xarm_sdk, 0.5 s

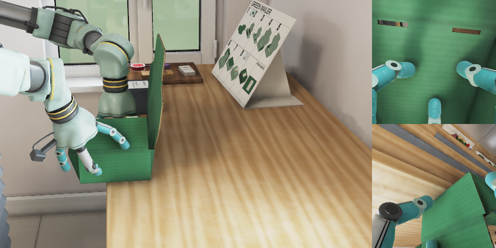R 454 -181 844, 34 30 -89, -11 95 28, 94, tips 0 -10 147, 66 41 148, -68 35 148. L 505 34 796, 1 0 -100, 82 58 1, 59, tips 0 41 146, 32 -17 144, -32 -17 145. Base. Camera 495 -1341 1355, 12 93 -34, 99 -13 0
right.set_servo_cartesian([453.6, -180.7, 843.7, 162.6, 20.8, 180.0])
right.set_gripper_position(562)
right.move_thumb(0.0, -10.3, 147.0)
right.move_index(66.1, 40.8, 147.8)
right.move_middle(-68.4, 35.1, 148.2)
left.set_servo_cartesian([505.2, 34.1, 795.8, 179.4, 0.1, 125.3])
left.set_gripper_position(353)
left.move_thumb(0.0, 40.7, 145.7)
left.move_index(31.7, -16.8, 144.5)
left.move_middle(-31.6, -17.3, 144.6)
base.move(0.0, 0.0, 0.0)

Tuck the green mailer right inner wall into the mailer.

right.set_servo_cartesian([442.6, -173.2, 842.3, 162.4, 20.6, 172.5])
right.set_gripper_position(561)
right.move_thumb(0.0, -10.3, 147.1)
right.move_index(66.1, 40.7, 148.0)
right.move_middle(-68.4, 36.7, 147.8)
left.set_servo_cartesian([502.8, 33.8, 785.5, 180.0, -0.2, 125.0])
left.set_gripper_position(423)
left.move_thumb(0.0, 43.4, 146.5)
left.move_index(37.3, -22.0, 146.4)
left.move_middle(-37.4, -21.2, 146.3)
base.move(-0.1, 0.1, 0.0)
